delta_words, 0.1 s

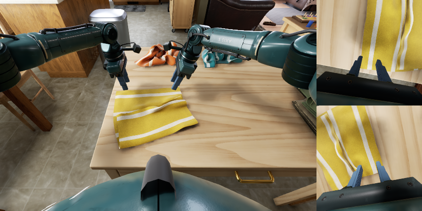R 67 411 497, -32 95 0, 0 0 100, 40. L -136 411 495, 16 99 0, 1 0 -100, 40. Base. Head 0 48. Camera 1282, 0 74 67, 100 0 0

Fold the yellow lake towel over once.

R right 3 down 2 away 9 tipright 2 open 1 L left 11 down 2 away 8 tipleft 2 B500500500 E500500
